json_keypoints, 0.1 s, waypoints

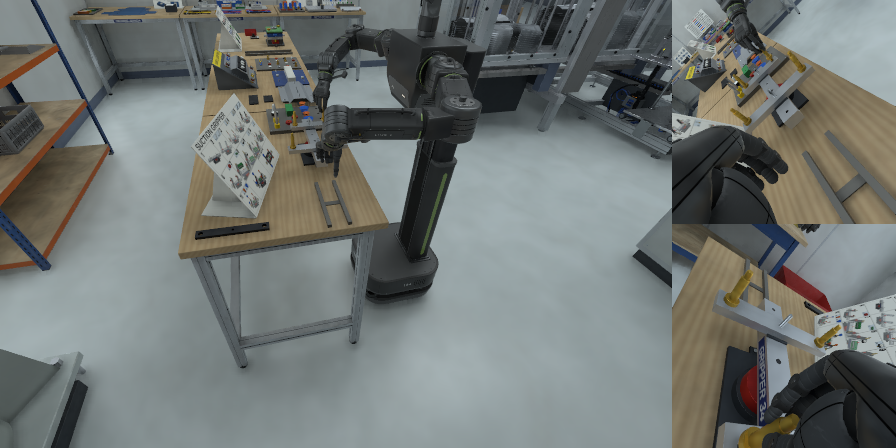R 376 -190 1034, 1 3 -100, 51 86 3, 5, tips 12 30 104, 20 47 105, 5 49 105, -9 36 47, -18 35 43. L 468 356 1092, 0 0 -100, 1 100 0, 64, tips 12 -1 105, 17 -77 105, 4 -77 105, -11 -78 102, -23 -79 90. Base. Camera 663 1138 1595, -19 -71 -67, -97 24 2
{"right": {"points": [374.3, -194.0, 1153.5, 369.2, -201.4, 1033.1, 382.0, -179.5, 1033.9], "thumb": [11.9, 30.0, 104.2], "index": [20.4, 47.1, 105.0], "middle": [4.6, 48.9, 104.6], "ring": [-8.5, 35.8, 47.0], "little": [-18.2, 35.2, 42.5]}, "left": {"points": [467.9, 355.5, 1211.7, 468.7, 397.8, 1091.8, 468.0, 313.7, 1091.6], "thumb": [12.5, -0.6, 104.6], "index": [17.1, -77.5, 105.2], "middle": [3.9, -77.0, 105.5], "ring": [-10.9, -77.7, 102.0], "little": [-23.3, -79.1, 90.2]}, "base": [0.0, 0.0, 0.000]}

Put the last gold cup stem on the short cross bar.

{"right": {"points": [374.5, -192.9, 1147.5, 370.6, -199.1, 1027.3, 380.7, -181.8, 1027.8], "thumb": [12.6, 41.1, 100.3], "index": [18.5, 41.1, 103.5], "middle": [4.6, 43.0, 101.7], "ring": [-8.7, 36.0, 46.8], "little": [-17.3, 33.5, 44.2]}, "left": {"points": [467.8, 354.9, 1212.0, 468.6, 397.2, 1092.1, 467.8, 313.1, 1091.9], "thumb": [12.6, -0.6, 104.6], "index": [17.1, -77.7, 105.2], "middle": [3.9, -77.1, 105.5], "ring": [-10.9, -77.8, 102.0], "little": [-23.5, -78.5, 90.8]}, "base": [-0.6, 0.3, 0.000]}
